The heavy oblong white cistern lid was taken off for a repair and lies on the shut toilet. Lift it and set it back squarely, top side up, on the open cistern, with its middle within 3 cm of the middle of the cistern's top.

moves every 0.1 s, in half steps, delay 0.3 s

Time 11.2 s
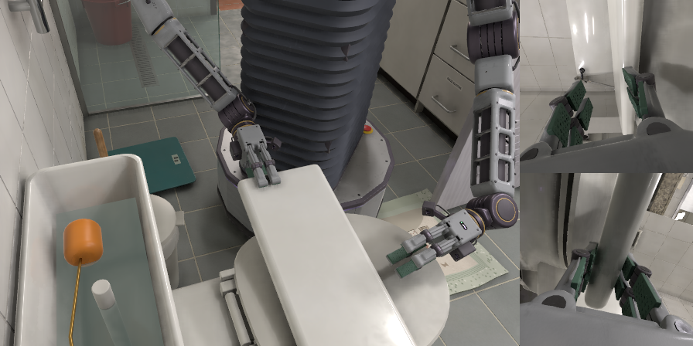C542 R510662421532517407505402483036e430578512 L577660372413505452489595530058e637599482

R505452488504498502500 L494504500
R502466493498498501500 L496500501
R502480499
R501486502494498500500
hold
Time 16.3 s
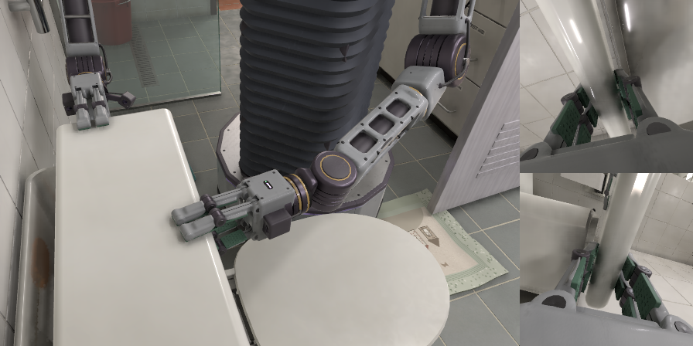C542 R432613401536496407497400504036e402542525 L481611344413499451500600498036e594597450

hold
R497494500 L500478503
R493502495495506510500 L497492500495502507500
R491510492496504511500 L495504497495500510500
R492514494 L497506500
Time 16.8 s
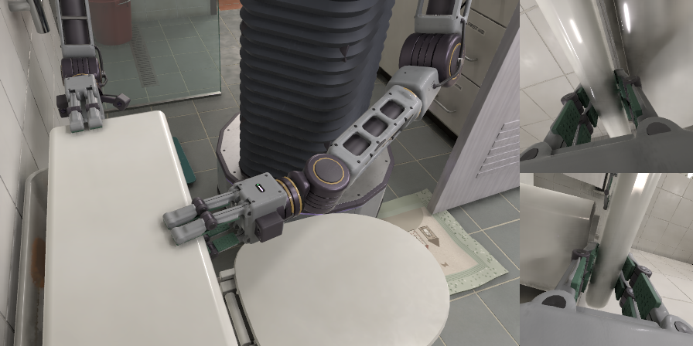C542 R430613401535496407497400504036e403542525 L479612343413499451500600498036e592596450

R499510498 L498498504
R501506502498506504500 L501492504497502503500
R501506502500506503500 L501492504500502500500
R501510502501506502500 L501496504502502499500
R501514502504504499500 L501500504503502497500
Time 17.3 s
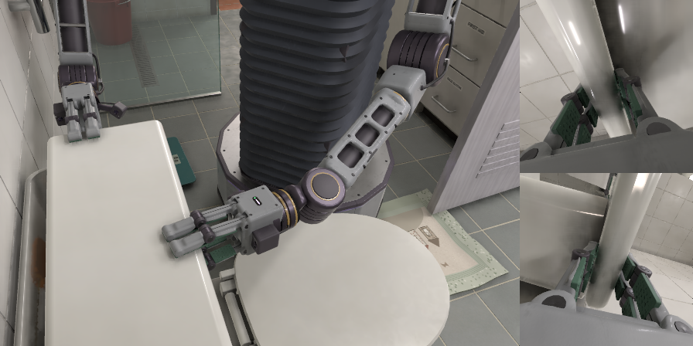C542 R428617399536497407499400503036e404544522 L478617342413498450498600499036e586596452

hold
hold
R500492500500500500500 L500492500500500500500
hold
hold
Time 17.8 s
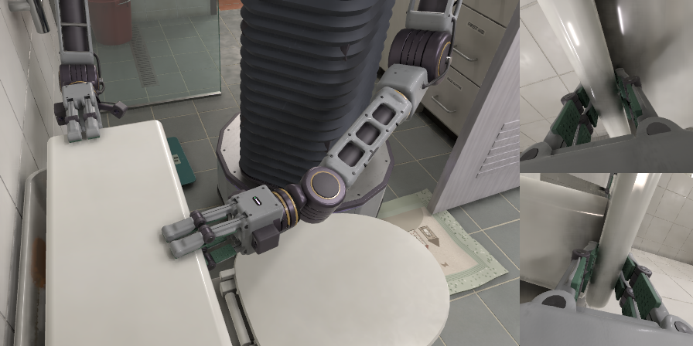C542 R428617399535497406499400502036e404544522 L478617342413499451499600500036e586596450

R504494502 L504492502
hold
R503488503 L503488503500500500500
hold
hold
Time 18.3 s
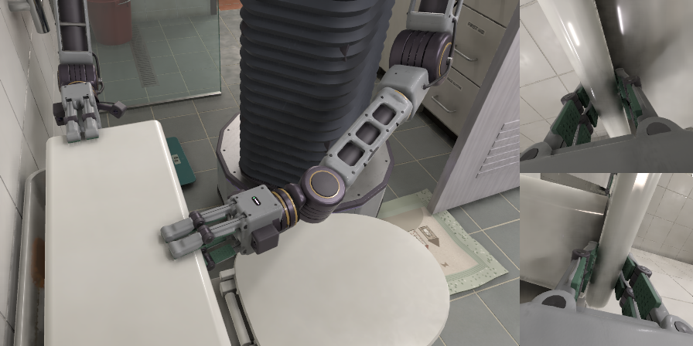C542 R428617399535498407498400502036e404544522 L478617342413500450500600500036e587596450

hold
R503490500
R501496502498500501518 L503496503498500501518
hold
hold
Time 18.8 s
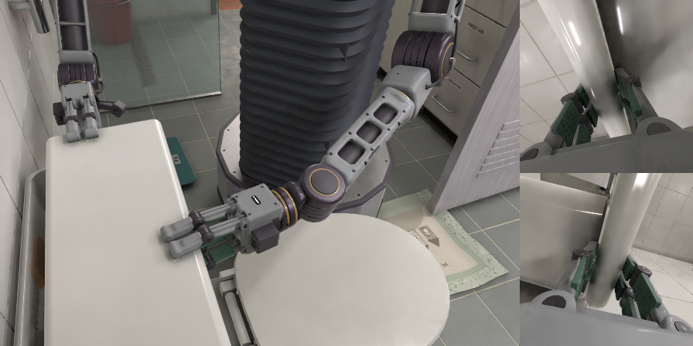C542 R428617399535498406498400501036e404544522 L478617342413501450500600501036e588596450

hold
R501502510501504502500 L514506507500502500500
R495500528503508500500 L535500522500508500500
R494496545503510500500 L548496540502514499500
R502492554501512502500 L546494550500520500500
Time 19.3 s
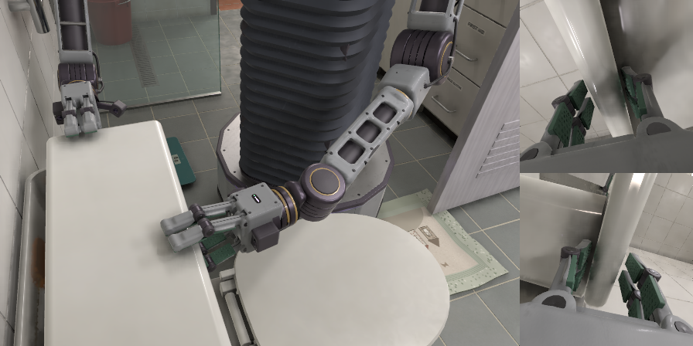C542 R428617399535498406498400502054e404544522 L478616342413500451500600500054e587596450

R520482547501512502500 L531484550500520500500
R538464528501508502500 L501466547500516500500
R540456510500506500500 L481458533501510502500e519492486
R526464493 L476466513
R510480484 L479480494498502501500
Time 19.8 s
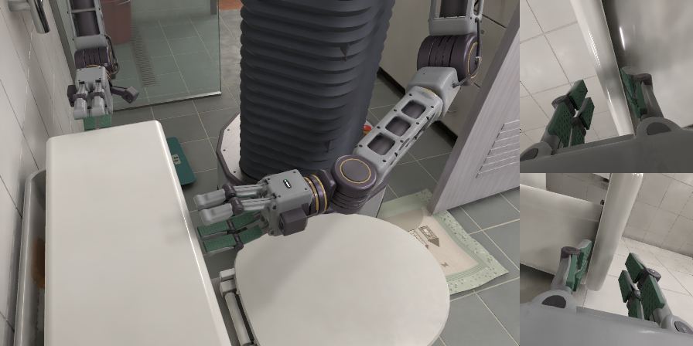C542 R430615410525500403499400500054e401543534 L487614354407501463501600500054e602598452

R499484472497498500500 L483492483
R489486467 L477492480
R485486465e505498466 L472492477
R484488466 L470492478501502502500
R485490465 L473492478
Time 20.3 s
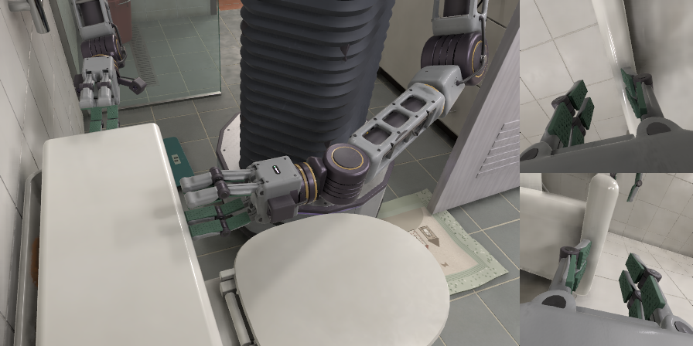C542 R433610408523502403500400498055e400541537 L482609353406501467501600500054e603596449

R489490470 L476492481
R492490478 L480494486
R497490484 L485494495
hold
hold
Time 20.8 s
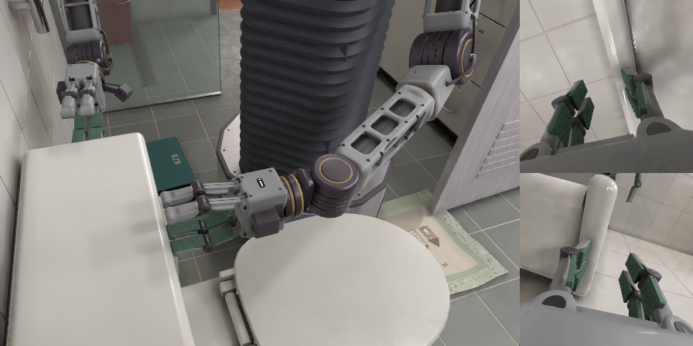C542 R427610401524501403500400499055e400541531 L477609347406501467501600501054e595593443

R501488510497502500510 L512492511500500503509
R501482531497502500529 L533490516500500503526
R509476556 L561486518
R524464564499500498521 L574476523498502501523e574508515
R535460555 L571470526e576500511
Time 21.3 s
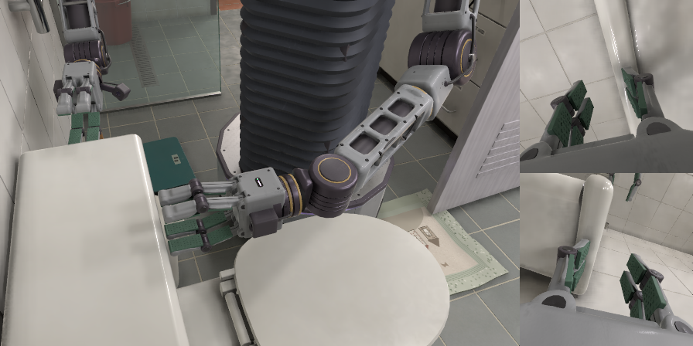C542 R427608401523501403500400499059e400540532 L476608347406501467501600501056e594593443

R540462540500500500509 L559468522498500501512
R535468528 L544472514
R526478517 L529478509
R515488508 L515486505
L505492503
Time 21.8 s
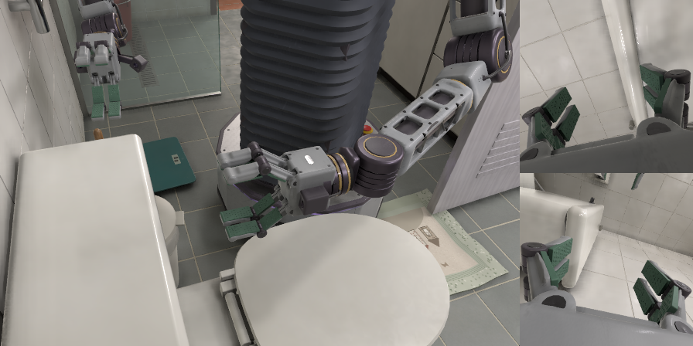C542 R434599416522501402500400499101e398536546 L495602353406501467501600500100e614594447

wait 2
R501496502
hold
L503498500
R504496502 L504498499
hold
R501496502
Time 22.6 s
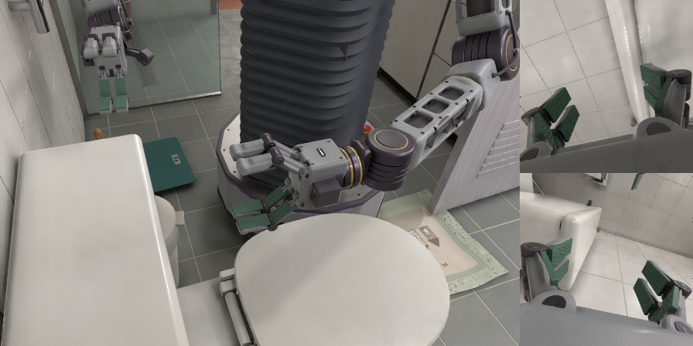C542 R437598417522500403500400500101e398535549 L497600354406500467500600500100e618594448

hold
hold
hold
hold
hold
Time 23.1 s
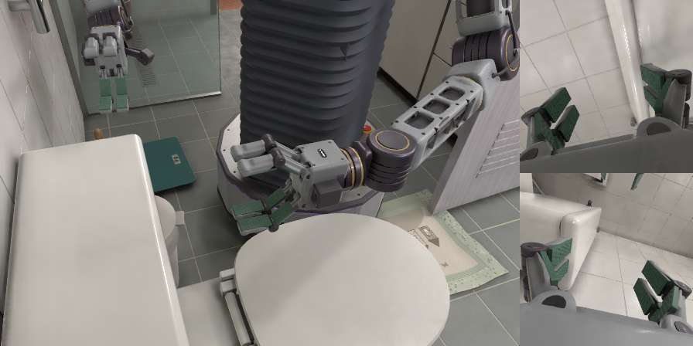C542 R437598417522500403499400500101e398535549 L498600353406500467500600500100e618594448

hold
hold
hold
hold
hold
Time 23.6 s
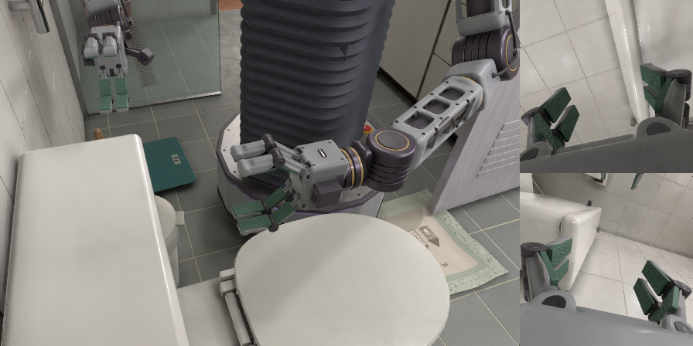C542 R437598417522500403500400500101e398535549 L498600353406500467500600500100e618594448

done
